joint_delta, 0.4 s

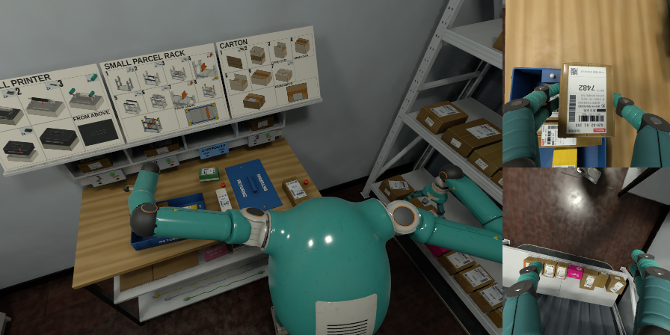R joints -42 64 66 130 -91 93 158, 199 -520 71, 0 0 -100, 87 50 0, 126, tips 0 -75 146, 12 74 147, -12 74 147. L joints 84 124 -80 99 -95 69 9, 350 699 122, 0 44 -90, 99 9 5, 69, tips 0 44 145, 12 -42 146, -12 -42 146. Torso joints 388. Base. Camera -365 265 1084, 67 -5 -74, -11 -99 -3

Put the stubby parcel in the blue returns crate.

Ri500500500m500500500 L494493496500496492508485t500470493i500525496m500525496
